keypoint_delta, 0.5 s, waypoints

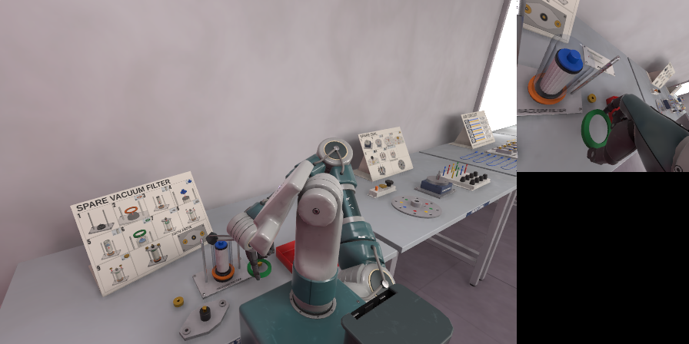R -5 571 651, 17 98 -3, 14 1 99, 47, tips 15 5 124, 15 91 126, 7 43 67, -10 40 60, -21 39 54. Base. Camera 657, -1 37 93, 100 2 0

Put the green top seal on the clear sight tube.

R455387505520500530479499499t500511500i500489500m500501496r500501497l500501497 B500500500
